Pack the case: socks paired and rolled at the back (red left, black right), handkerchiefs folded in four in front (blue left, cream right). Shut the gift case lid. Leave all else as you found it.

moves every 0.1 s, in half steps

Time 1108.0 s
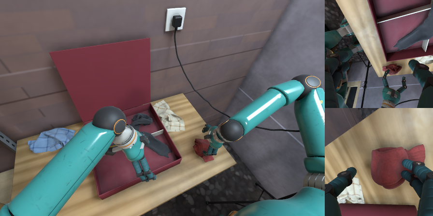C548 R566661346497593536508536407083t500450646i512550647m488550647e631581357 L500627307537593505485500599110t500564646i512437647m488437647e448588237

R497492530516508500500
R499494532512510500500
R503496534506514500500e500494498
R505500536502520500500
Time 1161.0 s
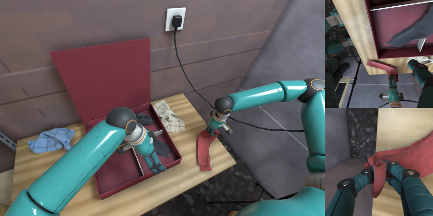C548 R581665364520597515420525446000t500491648i512507648m488507648e640584358 L507631315539591511472501596109t500564646i512437647m488437646e449588243

R494494496515500476500
R492496496515500476500
R490498496517500474500
R490498494519500474500
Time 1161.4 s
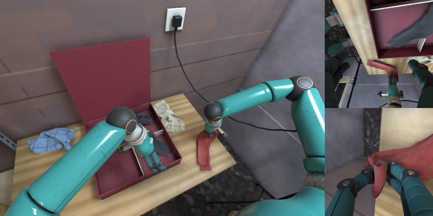C548 R580664363538589526426546450000t500491648i512507648m488507648e626583358 L507631315539591511472501596109t500564646i512437647m488437646e449588243

R492498494519500474500
R492498494517500474500e430498488
R490500494517500476500e432500486
R486506490512500482500e440508487
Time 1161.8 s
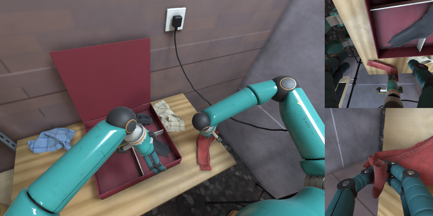C548 R578663362553576537437565458000t500491648i512507648m488507648e611583356 L507631315539591511472501596109t500564646i512437647m488437646e449588243

R486512488506500490500
R490508492502500496500
R496502498
hold
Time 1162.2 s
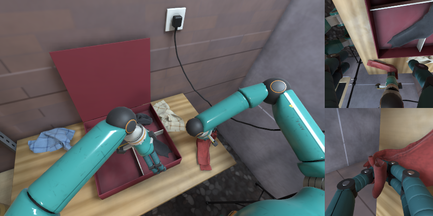C548 R577665361557573539440569460000t500491648i512507648m488507648e606585354 L507631315539591511472501596109t500564646i512437647m488437646e449588243

R500500500500500500500
R500502500500500502500
R494508496492500512500t500509495i500494497m500495497
R490512492483500524500t500505497i500497498m500497498
R488508492481500528500t500493498i500508499m500508499
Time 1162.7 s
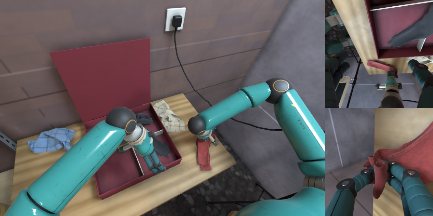C548 R575666360552577536436563457000t500491647i512507648m488507648e610585356 L507631314539591511472501596109t500564646i512437647m488437646e449588243

R490506496483500526500t500500498i500501499m500501499
R492506496483500524500t500492498i500509499m500509499
R492504494483500524500t500497500i500503500m500503500
R494502496483500524500t500489500i500511500m500511500
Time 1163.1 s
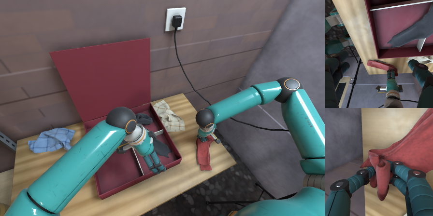C548 R573668358536590525425544450010t500486645i512513647m488513646e620585358 L507631315539591511472501596109t500564646i512437647m488437646e449588243

R494500498483500526500t500496500i500504500m500504500e554500505
R496500498481500528500t500489500i500511500m500511500e558500503
R496500498481500528500t500497500i500503500m500504500
R498500500481500526500t500492500i500509500m500509500
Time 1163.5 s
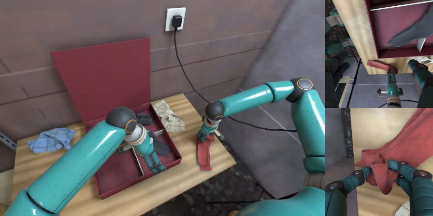C548 R571668357515598511418519446030t500476645i512523647m488523647e633586359 L507631314539591511472501596109t500564646i512437647m488437646e449588243

R500498500481500526500t500497500i500504500m500504500
R502498500481500528500t500495500i500505500m500505500
R502498500481500528500
R504496502481500528500
